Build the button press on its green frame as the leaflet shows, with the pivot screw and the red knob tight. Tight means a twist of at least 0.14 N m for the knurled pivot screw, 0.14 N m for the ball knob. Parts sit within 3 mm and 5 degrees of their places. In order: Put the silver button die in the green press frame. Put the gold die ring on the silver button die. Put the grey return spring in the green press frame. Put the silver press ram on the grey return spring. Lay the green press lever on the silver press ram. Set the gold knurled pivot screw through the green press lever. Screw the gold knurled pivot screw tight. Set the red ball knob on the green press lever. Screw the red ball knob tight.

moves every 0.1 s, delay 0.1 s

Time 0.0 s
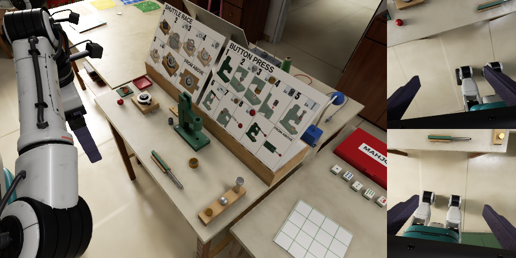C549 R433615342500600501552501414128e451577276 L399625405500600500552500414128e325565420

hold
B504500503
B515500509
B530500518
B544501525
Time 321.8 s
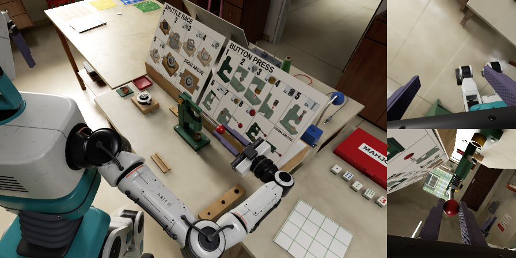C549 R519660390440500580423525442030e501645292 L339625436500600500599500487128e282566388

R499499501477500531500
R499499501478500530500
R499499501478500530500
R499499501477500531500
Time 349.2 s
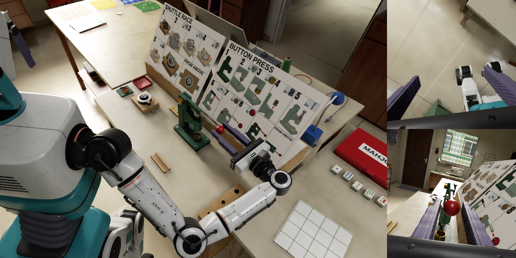C549 R519660392439499579578488561041e493670303 L339625436500600500599500487128e282566388

hold
R500500500500500500500
R500500500500500500497
hold
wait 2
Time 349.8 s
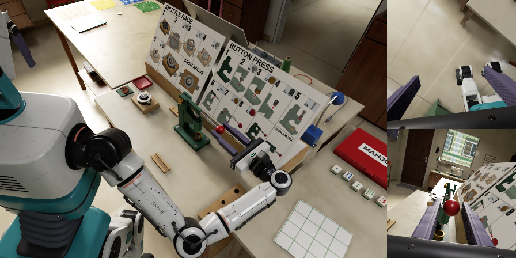C549 R519660392439500579578486561041e493669303 L339625436500600500599500487128e282565388

R500500500500500500497
hold
R500500500500500500497
hold
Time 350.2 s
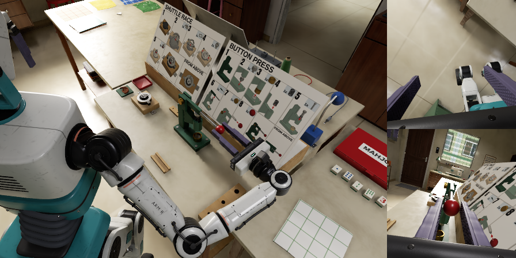C549 R519660392439500579578486561032e493669303 L339625436500600500599500487128e282565388

R500500500500500500497
hold
R500500500500500500497
hold
R500500500500500500497
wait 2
R500500500495500507500
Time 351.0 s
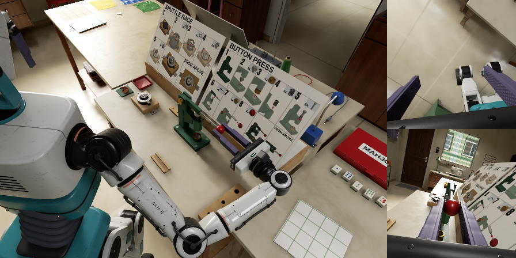C549 R519660392439500579578486561030e493669303 L339625436500600500599500487128e282565388

R500500500489500515500
R500500500483500523500
R500500500478500529500
R500500500476500531500
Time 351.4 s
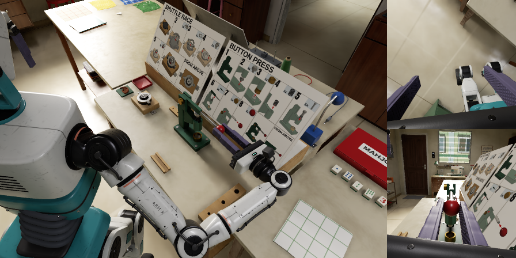C549 R519660392439499579578519560030e494667301 L339625436500600500599500487128e282565388

R500500500476500532500
R500500500476500532500
R500500500476499532500
R500500500476499533500e505488496
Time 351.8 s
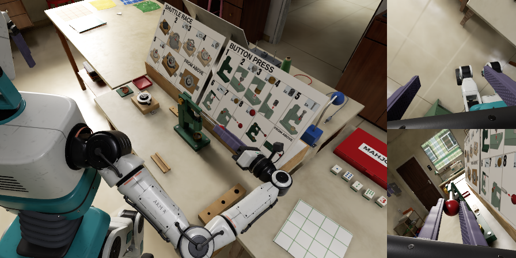C549 R518660391439499580555572542030e496659296 L339625436500600500599500487128e282565388

R499500500475500533500e502494497
R499500500475500532500e500498499
R500500500476500532500e500500500
R500500500476500532500e500501501
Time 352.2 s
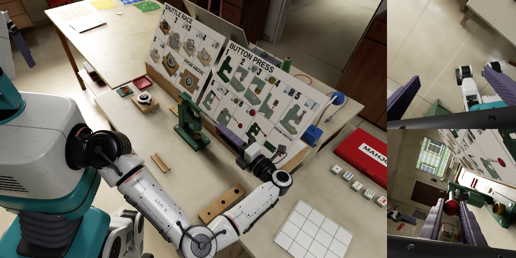C549 R518660391440499580511599509030e498655295 L339625436500600500599500487128e282565388

R500500500476500532500e500500500
R500500501476500532500e500501500
R500499501476500533500e501499500
R500499500476500533500e500499500
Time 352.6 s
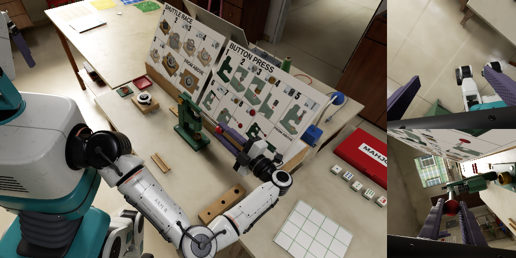C549 R518660391440500580463589473030e498655295 L339625436500600500599500487128e282566388

R499499500476500532500e499502501
R499500500476500532500e499501500
R499500500476500533500e501498499
R500500500476500533500e500499500
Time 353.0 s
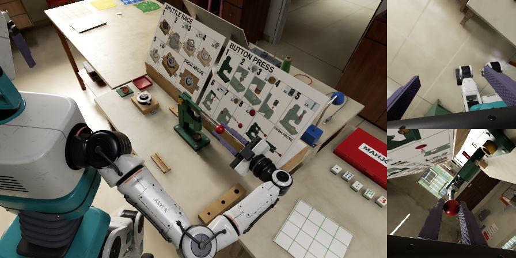C549 R518660391440500580429546447030e498655295 L339625436500600500599500487128e282565388

R500499500476500532500e499503501
R500499500476500532500e500500500
R500500500476500533500e500500500
R500500500476500533500e501499500
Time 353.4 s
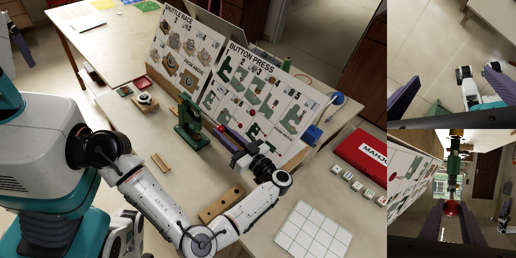C549 R518660391440501580421486441030e498655295 L339625436500600500599500487128e282565388

R500500500476500532500e500500500
R500499500476500532500e500501500
R500499500477500531500
R500500500481500526500
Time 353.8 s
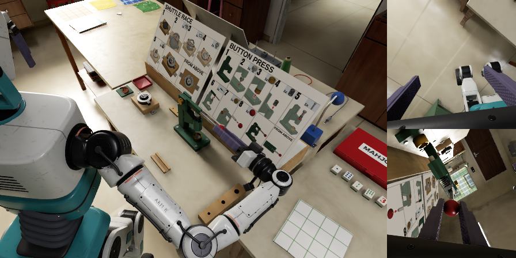C549 R518660391440501580442431456030e498655295 L339625436500600500599500487128e282566388

R500500500486500519500e503491498
R500500500493500510500
R500500500498500503500
hold
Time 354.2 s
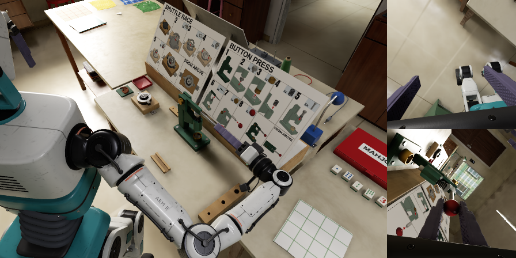C549 R518660392440501580460413470030e499651294 L339625436500600500599500487128e282565388

hold
R500500500500500500511
hold
hold
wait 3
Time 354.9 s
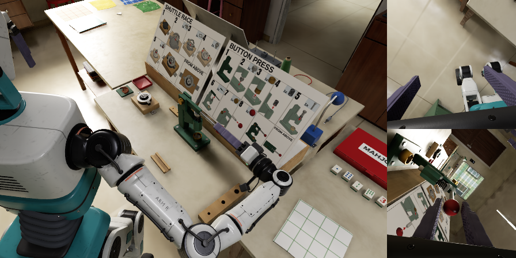C549 R518660392440501580460413470041e499651293 L339625436500600500599500487128e282566388

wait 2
R500500500506500492500
R499500500513500482500
R499500500520500473500
R500499500526500466500
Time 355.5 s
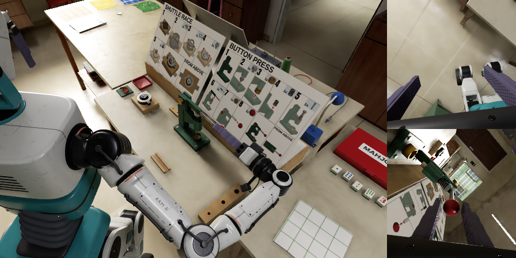C549 R518660392440501580449422463041e498653294 L339625436500600500599500487128e282566388

R501499500528500463500
R500500500528500462500e493523512
R500501500528500462500
R500500500528500463500
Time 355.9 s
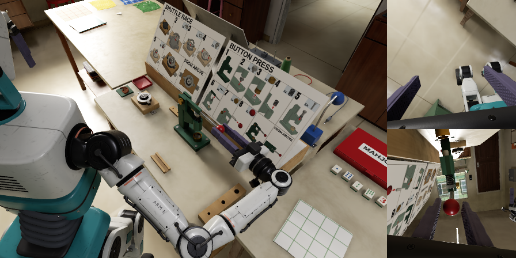C549 R518659391440501580421480442041e495662298 L339625436500600500599500487128e282566388

R500500500528500463500
R500500500528500462500e498510509
R500500500528499462500e500503503
R500500500528499462500e501500502
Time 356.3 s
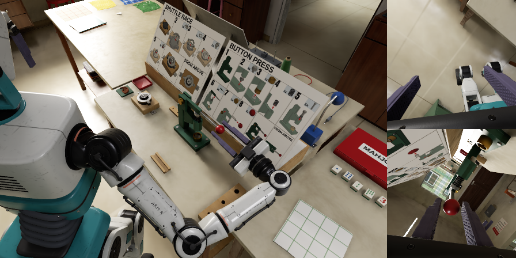C549 R518660391441500580430549448041e493670303 L339625436500600500599500487128e282566388

R500500500528500462500e500500501
R500500500528500462500e500499498
R500500500528500463500e501498498
R500499500529500463500e500499500
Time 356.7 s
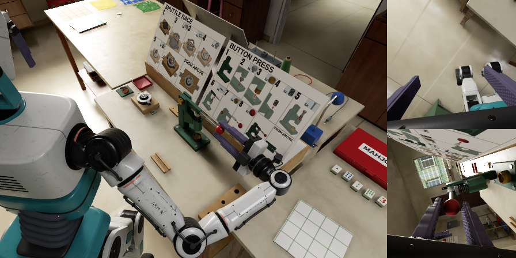C549 R518660391440500580474594481041e493670303 L339625436500600500599500487128e282566388

R500500500529500462500e500500500
R500501500528500462500e501499499
R500500501528500462500e500501501
R500500501528500462500e499502502
